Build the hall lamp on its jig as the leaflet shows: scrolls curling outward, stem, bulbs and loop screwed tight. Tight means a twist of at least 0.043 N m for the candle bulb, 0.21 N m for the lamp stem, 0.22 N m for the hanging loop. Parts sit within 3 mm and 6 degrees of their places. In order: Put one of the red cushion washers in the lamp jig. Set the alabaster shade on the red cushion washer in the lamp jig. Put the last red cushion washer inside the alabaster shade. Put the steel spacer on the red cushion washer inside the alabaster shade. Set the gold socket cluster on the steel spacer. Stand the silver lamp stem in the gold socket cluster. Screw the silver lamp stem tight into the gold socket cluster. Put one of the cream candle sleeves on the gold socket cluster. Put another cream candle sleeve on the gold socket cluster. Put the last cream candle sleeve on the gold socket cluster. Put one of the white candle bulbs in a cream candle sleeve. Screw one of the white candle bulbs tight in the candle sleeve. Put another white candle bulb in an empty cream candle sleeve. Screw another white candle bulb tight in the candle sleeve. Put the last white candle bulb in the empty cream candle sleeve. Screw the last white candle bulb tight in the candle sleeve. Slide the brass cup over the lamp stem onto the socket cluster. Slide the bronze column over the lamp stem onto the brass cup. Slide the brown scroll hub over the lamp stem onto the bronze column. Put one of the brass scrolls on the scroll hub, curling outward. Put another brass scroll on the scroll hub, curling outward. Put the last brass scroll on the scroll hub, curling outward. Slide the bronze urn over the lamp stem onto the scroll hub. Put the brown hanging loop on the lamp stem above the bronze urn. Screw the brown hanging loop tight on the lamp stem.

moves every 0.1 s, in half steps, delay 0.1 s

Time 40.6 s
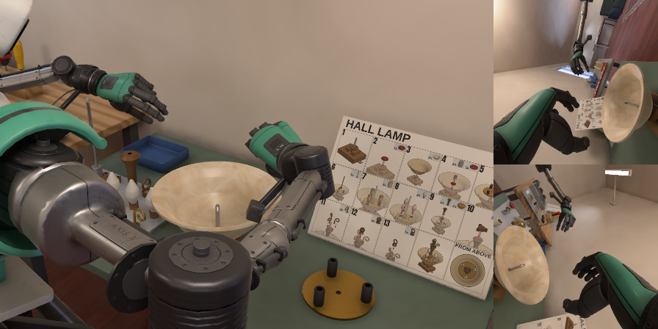C528 R514616466511570571436450559050t515514625i521579625m505579625r487580621l473581610e490585345 L447620527576564511448550570059t515490625i523416625m506416625r490459566l479461559e318612528

R558524466481488515500 L435548522501496504500e449498456
R559524468483490514500 L430552518499490511500e454528440
R559522471486492511500 L423554519498486520500e453534430
R548518477489494509500 L417556521497480525500e455516431
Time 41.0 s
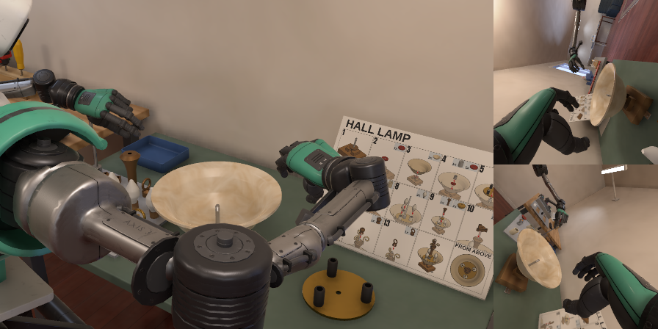C528 R526622458497578562437450559050t515514625i521579625m505579625r487580621l473581610e495587351 L433631531573567514444548568059t515491625i523416625m506416625r490459566l479461559e306611518

R536516481492496506500 L412558522495476532500e453498435
R521508488495498504500 L411560521492472535500e459488440
L411562521489470534500
L412564522485468535500
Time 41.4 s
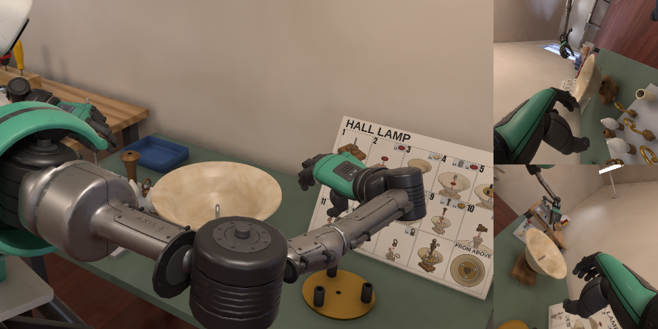C528 R534625454490581557437450560050t515514625i521579625m505579625r487580621l473581610e499588356 L414644536555581522425536556060t515491625i523416625m506416625r490459566l479461559e297613503

L412564525483466537500
L412564525479464535500e486502457
L411564523477462532500e492522449
L408564520476462530500e498524453
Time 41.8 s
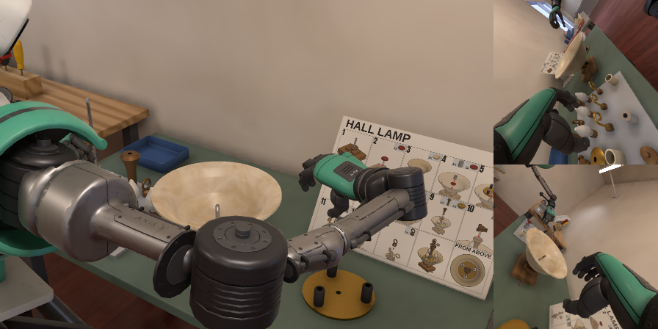C528 R534625454490582557437450560050t515514625i521579625m505579625r487580621l473581610e499588356 L394658540528594521408521532060t515491625i523416625m506416625r490459566l479461559e292611493

L407564519476462527500e502524458
L413562519476468522500e502520468
L421560520480472516500
R500498500 L440546515486480511500
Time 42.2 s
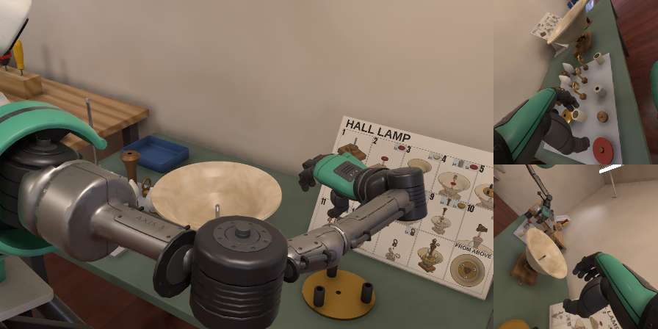C528 R534625453490582557437450560050t515514625i521579625m505579625r487580621l473581610e499588356 L374672544506600508400506504060t515491625i523416625m506416625r490459566l479461559e291617484

L459530507491488508500
L478512502
L493502501
hold
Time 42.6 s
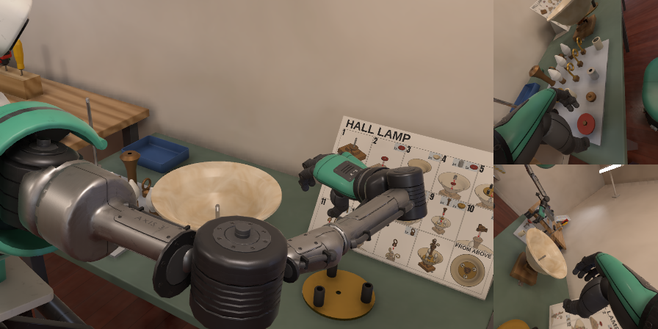C528 R534625454490582557437450560050t515514625i521579625m504579625r487580621l473581610e499588356 L365679546500600500400500494060t515491625i523416625m506416625r490459566l479461559e291617482

L501500502
hold
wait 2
R501500502
hold
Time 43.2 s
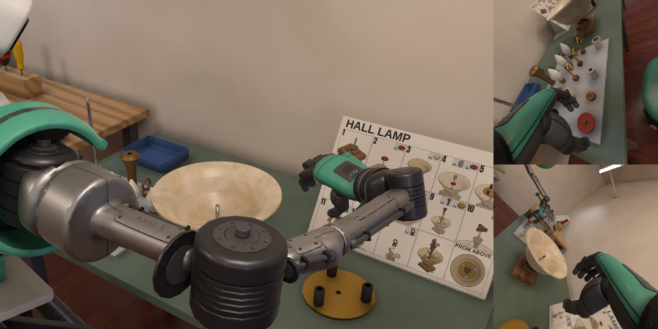C528 R534625453490582557437450560050t515514625i521579625m505579625r487580621l473581610e499588356 L365679546500600501400500494060t515491625i523416625m506416625r490459566l479461559e291617482

hold
hold
L503514500
L504530502
L503536500
